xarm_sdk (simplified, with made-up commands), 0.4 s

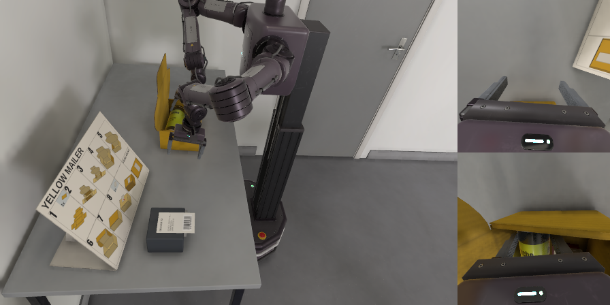R 390 -111 60, 39 -3 -92, -92 7 -39, 68. L 357 222 83, 17 0 -99, 99 0 17, 110. Base. Camera 341 1112 855, -13 -75 -64, -99 8 11
right.set_servo_cartesian([389.8, -111.0, 60.4, -156.8, -0.3, -94.2])
right.set_gripper_position(522)
left.set_servo_cartesian([357.2, 222.1, 83.2, 170.2, 0.2, 89.9])
left.set_gripper_position(848)
base.move(0.0, 0.0, 0.0)

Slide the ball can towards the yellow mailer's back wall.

right.set_servo_cartesian([390.7, -105.5, 60.9, -156.8, 0.1, -94.2])
right.set_gripper_position(499)
left.set_servo_cartesian([357.2, 222.1, 83.2, 170.2, 0.3, 89.9])
base.move(-0.1, 0.0, 0.0)
